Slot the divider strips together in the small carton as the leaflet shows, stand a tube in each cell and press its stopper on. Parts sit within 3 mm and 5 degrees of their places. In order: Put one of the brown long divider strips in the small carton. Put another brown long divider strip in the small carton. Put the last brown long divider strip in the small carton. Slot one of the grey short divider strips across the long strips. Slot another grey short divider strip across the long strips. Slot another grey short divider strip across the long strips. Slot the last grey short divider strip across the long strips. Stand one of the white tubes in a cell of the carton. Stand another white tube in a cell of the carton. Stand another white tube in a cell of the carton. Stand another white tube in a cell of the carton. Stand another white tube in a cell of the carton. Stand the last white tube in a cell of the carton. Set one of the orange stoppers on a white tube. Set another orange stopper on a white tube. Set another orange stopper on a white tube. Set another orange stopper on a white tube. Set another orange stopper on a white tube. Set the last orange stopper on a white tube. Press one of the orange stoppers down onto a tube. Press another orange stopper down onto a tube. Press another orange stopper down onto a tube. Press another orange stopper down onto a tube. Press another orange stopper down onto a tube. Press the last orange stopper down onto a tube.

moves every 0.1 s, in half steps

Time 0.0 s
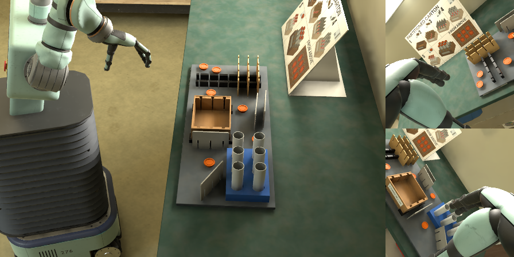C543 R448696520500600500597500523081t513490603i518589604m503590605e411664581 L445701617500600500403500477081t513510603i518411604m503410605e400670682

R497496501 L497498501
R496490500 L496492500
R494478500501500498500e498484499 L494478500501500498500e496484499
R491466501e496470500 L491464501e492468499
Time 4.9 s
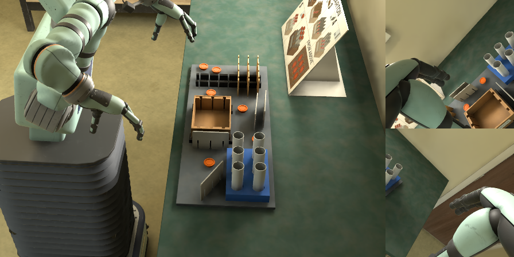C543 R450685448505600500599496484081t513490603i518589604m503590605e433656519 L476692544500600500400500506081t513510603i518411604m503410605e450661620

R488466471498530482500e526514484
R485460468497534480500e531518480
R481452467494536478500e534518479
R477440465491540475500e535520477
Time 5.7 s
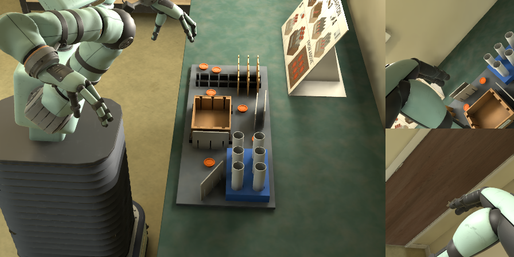C543 R442660434533591474568458440081t513490603i518589604m503590605e446664509 L476692544500600500400500506081t513510603i518411604m503410605e450661620

R492414520459532501500e556556472
R508424540451528522500e560568472
R532440560444526549500e566584474
R558464576442526576500e569602478
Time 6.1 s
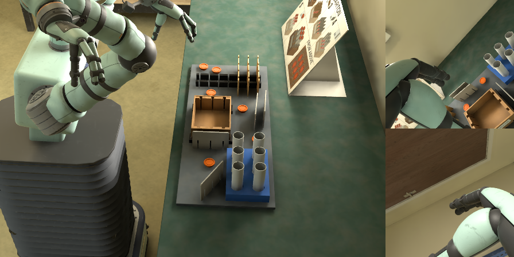C543 R444643440509578438563447443081t513490603i518589604m503590605e458678503 L476692544500600500400500506081t513510603i518411604m503410605e450661620

R585490591441530595500e567620472
R608516602442532610500e558636471
R629548610444536620500e546648471
R639582612446540623500e530656467
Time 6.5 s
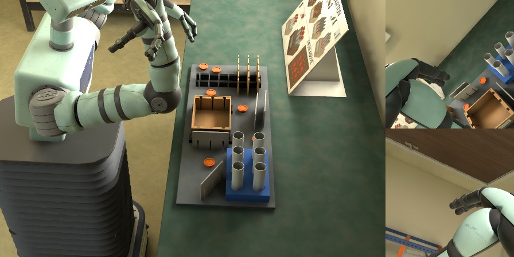C543 R461644458452533419579477443081t513490603i518589604m503590605e471706497 L476693544500600500400500506081t513510603i518411604m503410605e450661620

R633608599443546619500e509658450
R606616565432556607500e483652416
R558586516416560583500e450624371
R515532484403548556500e422576343
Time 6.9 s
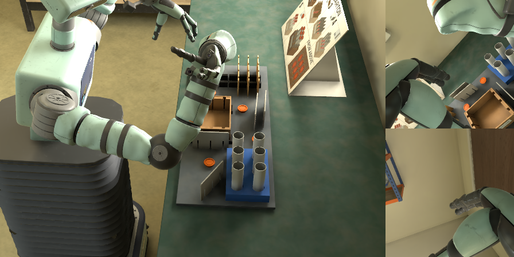C543 R488665477434436460553499415081t513490603i518589604m503590605e467738478 L476693545500600500400500506081t513510603i518411604m503410605e450661620

R497488481398528542500e402528344
R504480501396508545500e389496356
R523498528399496559500e378474373
R544530547405488572500e376458395
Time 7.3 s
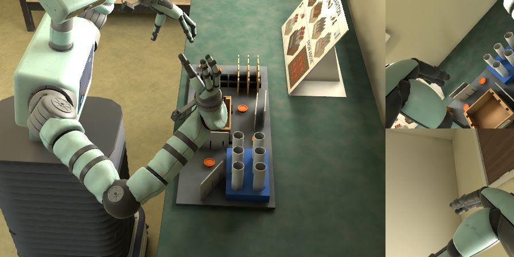C543 R491663479463411528554455429081t513490603i518589604m503590605e443739446 L476692544500600500400500506081t513510603i518411604m503410605e449661620

R558562555411486583500e378440418
R561590558418492588500e392432441
R558602559424502584500e420440464
R552600559424510569500e451454483
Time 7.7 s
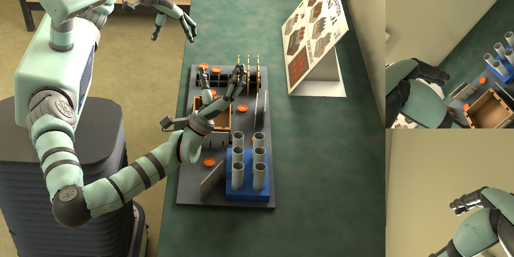C543 R507682492511436576585467460081t513490603i518589604m503590605e421726433 L476693544500600500400500506081t513510603i518411604m503410605e450661620

R542588557420514550500e478462496
R535580552419514537500e494472500
R525570546417508525500e507482505
R517566539415504518500
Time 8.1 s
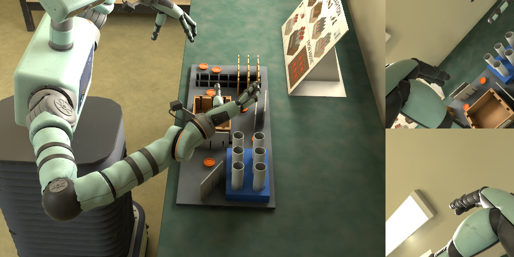C543 R516703504530494595591472470081t513490603i518589604m503590605e419720433 L476692544500600500400500506081t513510603i518411604m503410605e450661620

R510560530420500514500
R501554524423494511500
R492550514424490509500
R488546504428488508500
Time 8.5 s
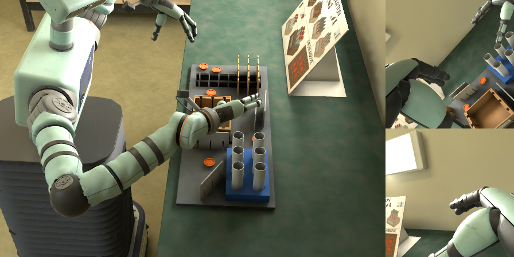C543 R517718508525551582594468491081t513490603i518589604m503590605e423719434 L476693544500600500400500506081t513510603i518411604m503410605e450661620

R484540496434484509500
R481534488437484508500
R481528484441484507500
R479522481446482507500
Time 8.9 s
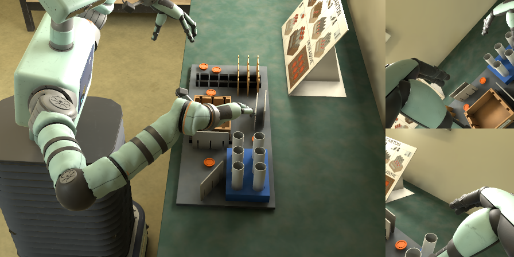C543 R514728505515582556596474513081t513490603i518589604m503590605e427716436 L476692544500600500400500506081t513510603i518411604m503410605e450661620

R478516479450482506500
R481510477457484507500e518494509
R483506478462484504500e518498509
R485504479466486504500e516496508
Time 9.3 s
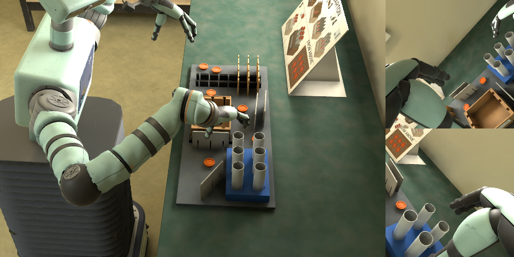C543 R509732498504597522593488535081t513490603i518589604m503590605e429714437 L476692544500600500400500506081t513510603i518411604m503410605e450661620

R486500482471488504500e512496507
R489498485475490503500
R490496487481492503500
R492498493487494501500
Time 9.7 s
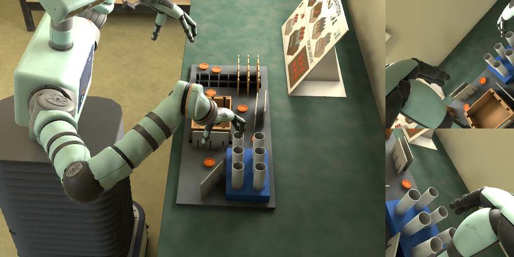C543 R507733493500600504590498544081t513490603i518589604m503590605e430712438 L476692544500600500400500506081t513510603i518411604m503410605e450661620

R495496496491496501500
hold
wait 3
R497496503
R496494505
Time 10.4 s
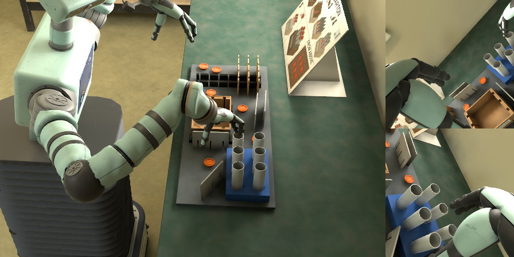C543 R506733492500600500589500546081t513490603i518589604m503590605e431712439 L476692544500600500400500506081t513510603i518411604m503410605e450661620

hold
hold
hold
hold
Li501500500
Lm501500500
Li502500500m502500500
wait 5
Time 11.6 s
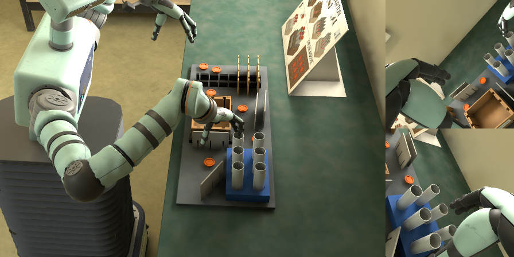C543 R506733493500600500589500546081t513490603i518589604m503590605e431712439 L476692544500600500400500506081t513510603i520411604m505411605e450661620

L508506514t500495501i500508501m500506500
L520518525t500489501i500514501m500511500
L537534542t500488501i500513500m500512500
L552546559501500498500t500488500i500511500m500512500
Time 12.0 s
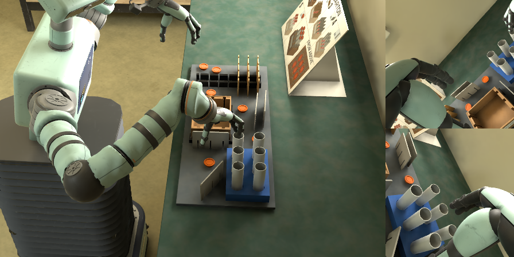C543 R506733492500600500589500546081t513490603i518589604m503590605e431712439 L481697549500600500400500506066t513501605i520424605m505420605e453664625

L558552566499500497500t500489500i500512500m500512500
L560554566499498497500t500488500i500512500m500512500
L561556565t500488500i500512500m500512500
L561556565501500498500t500489500i500512500m500512500
